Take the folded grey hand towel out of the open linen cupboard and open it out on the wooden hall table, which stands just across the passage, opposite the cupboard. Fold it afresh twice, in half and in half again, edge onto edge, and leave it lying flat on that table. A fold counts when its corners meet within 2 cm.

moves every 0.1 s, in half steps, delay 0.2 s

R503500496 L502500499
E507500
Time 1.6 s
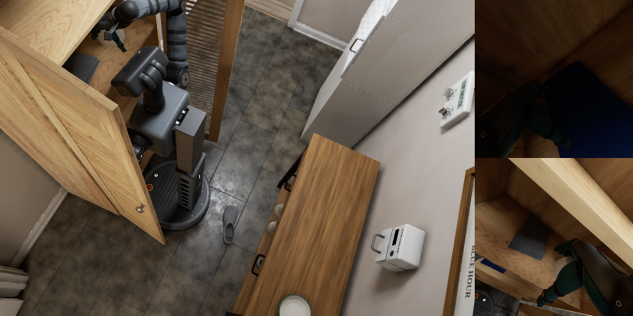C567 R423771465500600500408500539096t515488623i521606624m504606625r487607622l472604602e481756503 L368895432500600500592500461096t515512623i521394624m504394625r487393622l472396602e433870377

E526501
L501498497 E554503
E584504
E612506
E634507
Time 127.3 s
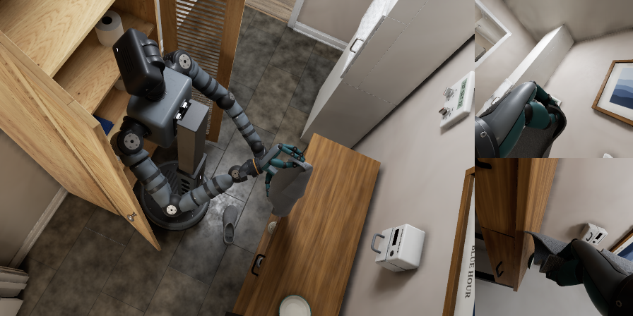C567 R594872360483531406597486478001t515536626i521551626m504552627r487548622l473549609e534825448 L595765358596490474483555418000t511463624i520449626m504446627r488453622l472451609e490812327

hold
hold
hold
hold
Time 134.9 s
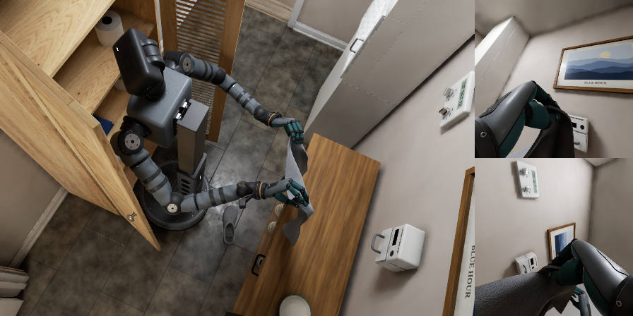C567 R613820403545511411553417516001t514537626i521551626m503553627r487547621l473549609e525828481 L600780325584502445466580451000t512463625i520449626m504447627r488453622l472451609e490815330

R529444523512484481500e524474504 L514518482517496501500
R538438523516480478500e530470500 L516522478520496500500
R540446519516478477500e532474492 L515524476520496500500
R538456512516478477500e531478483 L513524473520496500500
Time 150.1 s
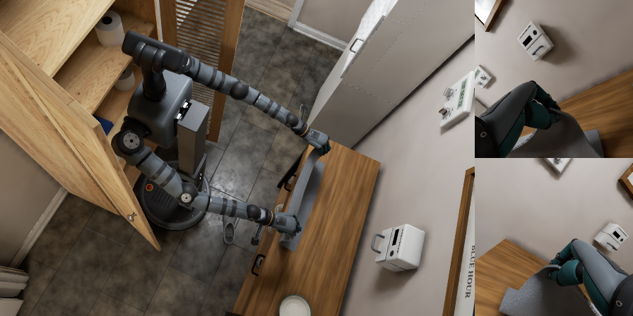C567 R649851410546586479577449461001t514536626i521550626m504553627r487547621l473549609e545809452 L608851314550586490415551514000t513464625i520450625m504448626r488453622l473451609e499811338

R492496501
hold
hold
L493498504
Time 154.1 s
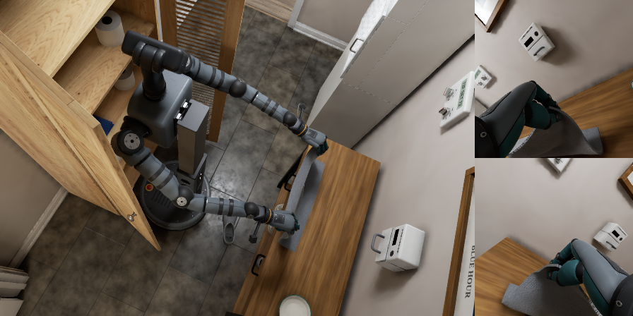C567 R647848411547585478576448462001t514536626i521550626m504553627r487547621l473549609e544811457 L607845315551585489416552514000t513464625i520450625m504448626r488453622l473451609e496812335

R466522511e481528521 L468524512501506497500e478524497
R466524511499498498500e481528519 L468526512501504496500e477524499
R470526510499498496500e483524514 L470528512e479522500
R473528509499498498500e485520511 L474530511499502498500e484518501
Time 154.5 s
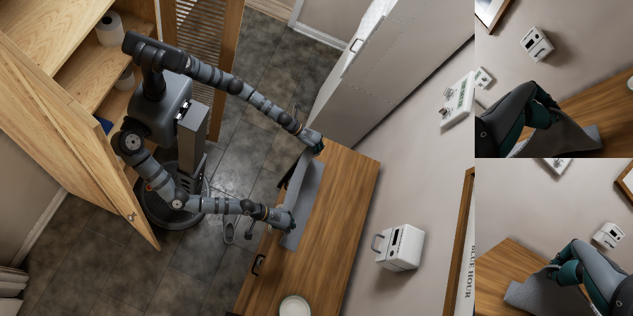C567 R641852413550584478575446463001t514536626i521550626m504553627r487547621l473549609e540817463 L602849317553584486418555518000t513464625i520450625m504448626r488453622l473451609e490819334

R475528508499498498500e485518507 L475530508e486514502
R477526507499498498500e487516504 L477530507499502498500e489514504
R485516505e494508500 L485518507e497506503
hold
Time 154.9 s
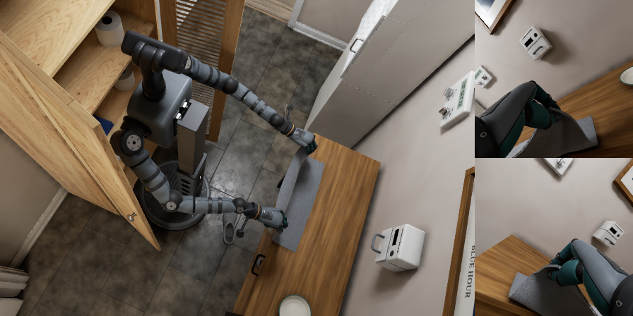C567 R637858415551583478575444465001t514536626i521550626m504553627r487547621l473549609e536822466 L597855319554583486419555519000t513464625i520450625m504448626r488453622l473451609e486823334

L498498501
hold
hold
hold
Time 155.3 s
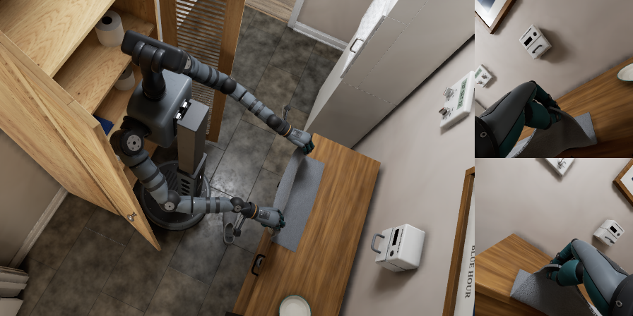C567 R636859415552583478575444465001t514536626i521550626m504553627r487547621l473549609e536822466 L596857319554583485419556519000t513464625i520450625m504448626r488453622l473451609e485823334

R497498499 L497498499
R500500500 L499498498
R499500498
hold
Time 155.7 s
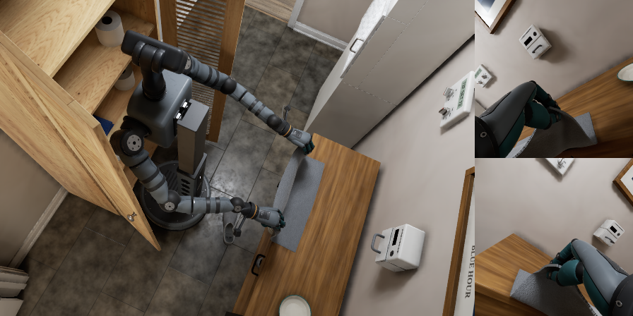C567 R636859415552583478575444465001t514536626i521550626m504553627r487547621l473549609e536822465 L597856319554583485419556519000t513464625i520450625m504448626r488453622l473451609e486823334

hold
hold
L497500499
hold
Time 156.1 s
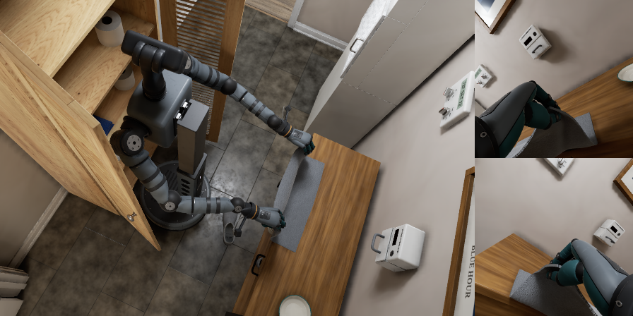C567 R636859415552583478575444465001t514536626i521550626m504553627r487547621l473549609e536822465 L597856319554583485419556519000t513464625i520450625m504448626r488453622l473451609e486823334

hold
L496498501
hold
hold
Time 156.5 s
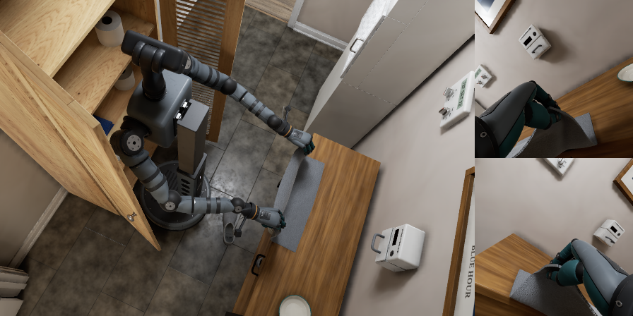C567 R636859415552583478575444465001t514536626i521550626m504553627r487547621l473549609e536822465 L597856319554583485419556519000t513464625i520450625m504448626r488453622l473451609e486823334

hold
R498498501499498498500 L498502501499510496500
R498500501499498496500 L496506501498520494500e514516536
R496500501497498497500 L495510504498524494500
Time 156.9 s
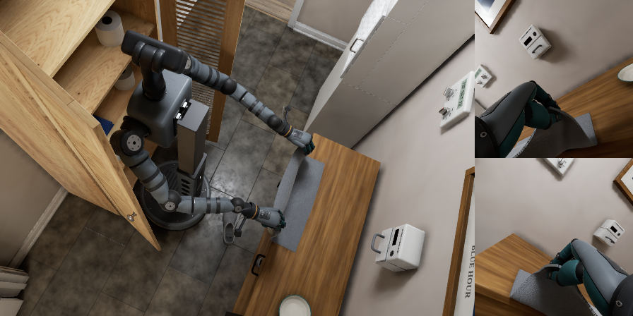C567 R637859415552583479575444465001t514536626i521551626m504553627r487547621l473549609e536823465 L597857319554582483420557521000t513464625i520450625m504448626r488453622l473451609e486824336

R496500501499498496500e500504494 L497506503496522495500e517508532
R496500501499498496500e503500495 L497504503497514497500
Re503498495
hold
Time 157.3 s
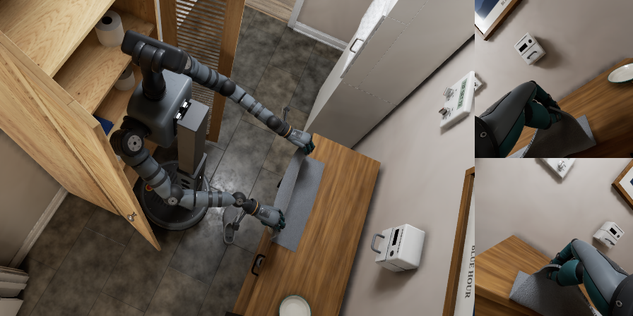C567 R637860415554581478574441467001t514536626i521551626m504553627r487547621l473549609e535824464 L597858319554580474426560531000t513464625i520450626m504448626r488453622l473451609e488827342

hold
hold
R496498499
L497496499
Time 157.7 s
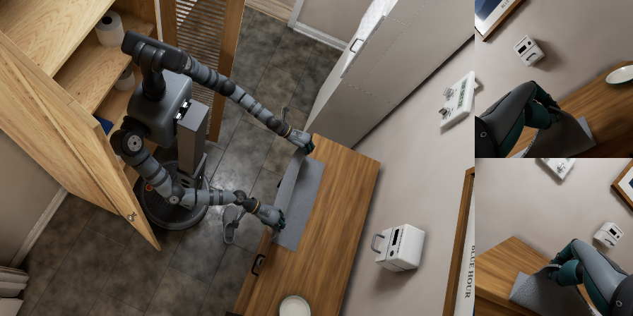C567 R637860415555581478574441468001t514536626i521551626m504553627r487547621l473549609e535824464 L597858319554580474426560531000t513464625i520450626m504448626r488453622l473451609e488827342

hold
Re506502498 Le503502497
Re507506502 Le502508493
Re508508506 Le502510493
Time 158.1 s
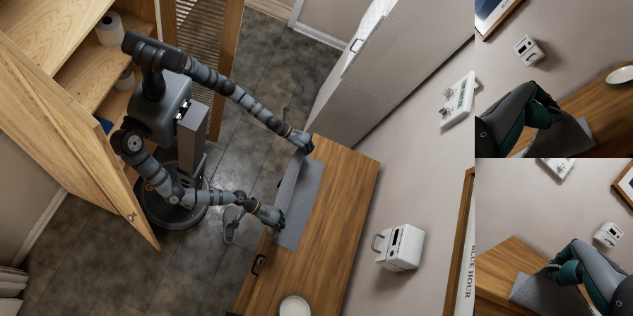C567 R637860415555581478574441468001t514536626i521551626m504553627r487547621l473549609e535824465 L597858319554580474426560531000t513464625i520450626m504448626r488453622l473451609e488827342

R497494499e508508506 Le504512492
Re509512508 Le503516491
Re509514510 Le503520491
Re511516509 Le503522491
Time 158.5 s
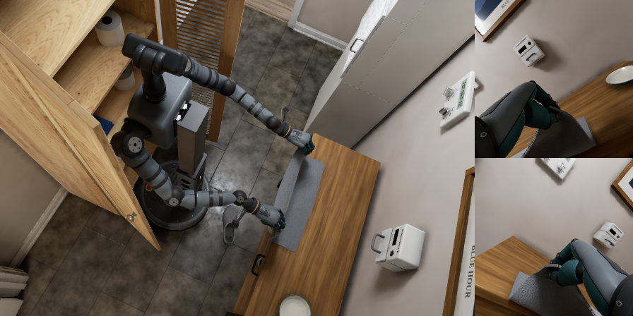C567 R637859415555581478574441468001t514536626i521551626m504553627r487547621l473549609e536827467 L597858319554580474426560531000t513464625i520450626m504448626r488453622l473451609e488830340

Re511516509 Le505522490
Re511518509 Le505524488
Re511520509 Le505526488
Re511522507 Le507526489
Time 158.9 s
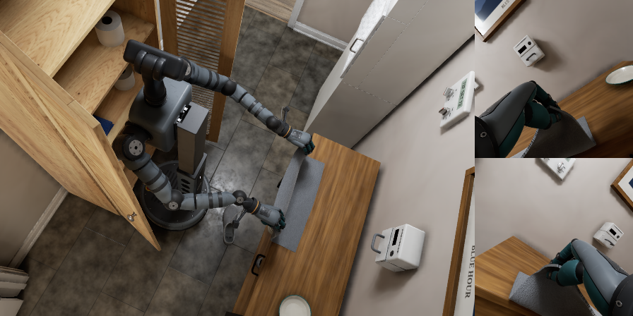C567 R637859415555581478574441468001t514536626i521551626m504553627r487547621l473549609e538832470 L597858319554580473426560531000t513464625i520450626m504448626r488453622l473451609e488836337

Re511522507 L497496499e507524489
Re512520505 Le508526491
R496498501e512520505 Le508526491
Re511522503 Le508524491
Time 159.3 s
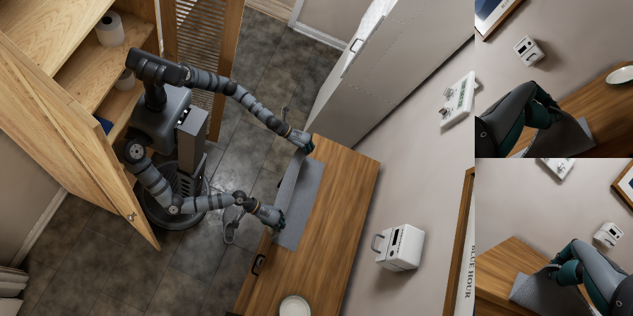C567 R637859415555581478574441468001t514536626i521551626m504553627r487547621l473549609e540837473 L597858319554580474426560531000t513464625i520450626m504448626r488453622l473451609e489842334

Re511522501 Le508524493
Re511520501 Le508524493
Re510520499 Le511524494
Re510522499 Le509522495
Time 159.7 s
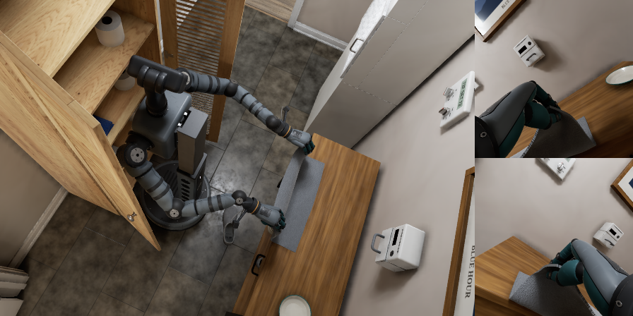C567 R637859415555581478574441468001t514536626i521551626m504553627r487547621l473549609e542842474 L597858319554580474426560531000t513464625i520450626m504448626r488453622l473451609e490848332

Re510520497 L496500499e509522495
Re510518497 Le510520497
R497500499e509516495 Le510516497
Re507514496 Le508512498
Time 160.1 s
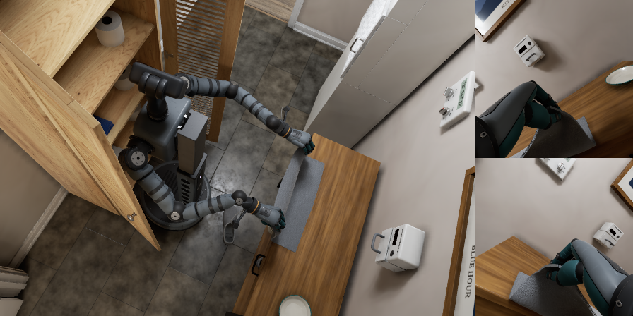C567 R637859415555581478574441468001t514536626i521551626m504553627r487547621l473549609e543847475 L597858319554580474426560531000t513464625i520450626m504448626r488453622l473451609e492853331

Re505510496 L498500501e506510500
Re505508496 Le506508500
hold
L497502499
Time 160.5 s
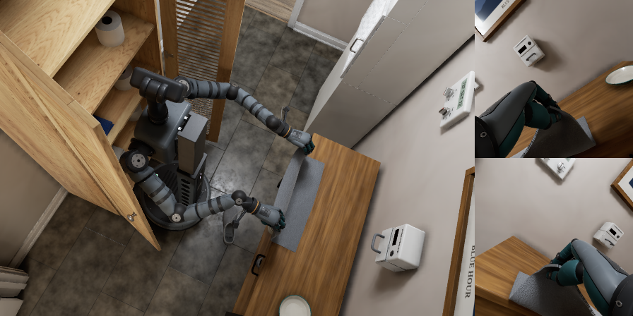C567 R637859415555581478574441468001t514536626i521551626m504553627r487547621l473549609e544849475 L597858319554580474426560531000t513464625i520450626m504448626r488453622l473451609e493856330

Re503504495 L497500499e503504501
hold
hold
hold
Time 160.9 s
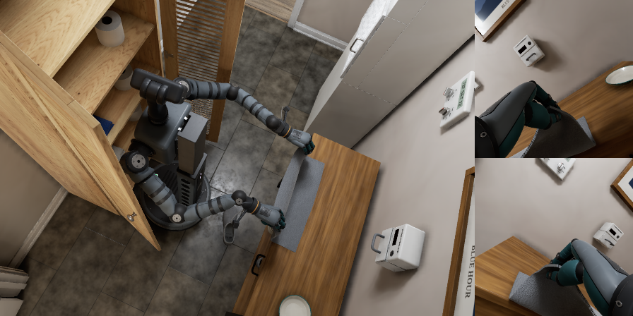C567 R637860415555581478574441468001t514536626i521551626m504553627r487547621l473549609e545850475 L597858319554580473426560531000t513464625i520450626m504448626r488453622l473451609e493857330

hold
hold
R496502499 L496502499
R496512499e501510496 L496512499e501510502
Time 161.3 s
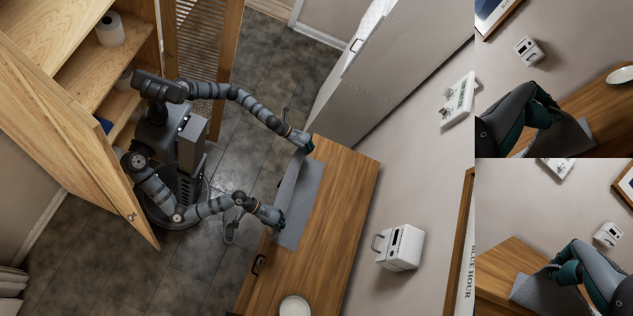C567 R637859415555581478574441468001t514536626i521551626m504553627r487547621l473549609e545850475 L597858319554580474427560531000t513464625i520450625m504448626r488453622l473451609e493857330

R498526501e503528495 L497528499e503526501
R498542501e503542495 L497542499e503540503
R497548499e501546496 L497548499e501546504
R496544499e501542496 L498544501e501542502
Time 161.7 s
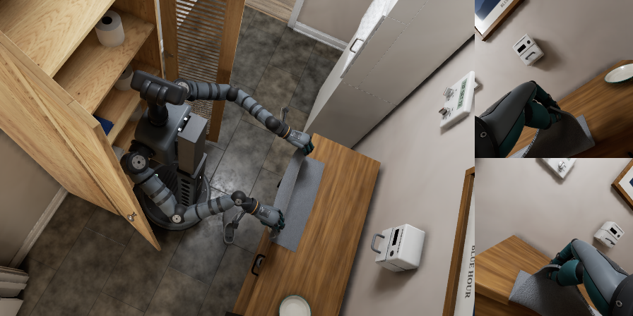C567 R637864415555581478574441468001t514536626i521551626m504553627r487547621l473549609e545856475 L597863319554580474426560531000t513464625i520450626m504448626r488453622l473451609e493862330

R496534499e503538495 L498534501e503538501
R496518501e503524495 L496518499e504524501
R498504501
L497498499
